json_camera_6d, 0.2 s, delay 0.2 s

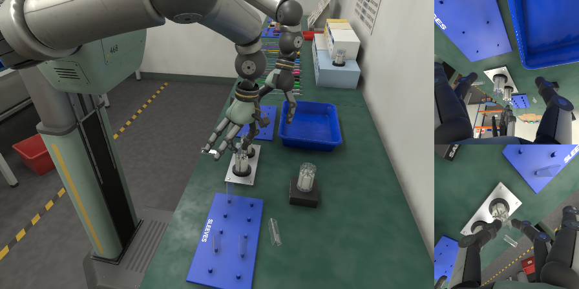R 64 6 784, -7 85 52, -83 24 -50, 15, tips 0 -17 145, 23 95 135, 0 15 147, -23 95 135. L 184 -103 932, -20 93 30, 80 33 -50, 105, tips 0 62 145, 23 -102 129, 0 -61 147, -23 -102 129. Base. Camera 568, -3 -81 -58
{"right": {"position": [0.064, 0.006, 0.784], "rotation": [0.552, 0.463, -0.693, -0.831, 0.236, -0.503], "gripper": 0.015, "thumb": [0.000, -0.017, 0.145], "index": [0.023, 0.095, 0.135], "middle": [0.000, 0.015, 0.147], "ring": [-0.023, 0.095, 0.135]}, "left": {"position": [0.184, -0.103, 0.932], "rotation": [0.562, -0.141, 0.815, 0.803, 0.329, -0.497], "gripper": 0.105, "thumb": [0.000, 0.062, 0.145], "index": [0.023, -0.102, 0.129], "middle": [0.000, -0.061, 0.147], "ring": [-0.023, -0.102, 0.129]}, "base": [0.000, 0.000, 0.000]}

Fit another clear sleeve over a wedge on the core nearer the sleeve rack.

{"right": {"position": [0.064, 0.006, 0.784], "rotation": [0.552, 0.464, -0.693, -0.831, 0.236, -0.503], "gripper": 0.017, "thumb": [0.000, -0.018, 0.145], "index": [0.023, 0.095, 0.135], "middle": [0.000, 0.016, 0.147], "ring": [-0.023, 0.094, 0.135]}, "left": {"position": [0.184, -0.103, 0.932], "rotation": [0.562, -0.142, 0.815, 0.803, 0.329, -0.496], "gripper": 0.106, "thumb": [0.000, 0.063, 0.145], "index": [0.023, -0.102, 0.129], "middle": [0.000, -0.061, 0.147], "ring": [-0.023, -0.102, 0.129]}, "base": [0.000, 0.000, 0.000]}
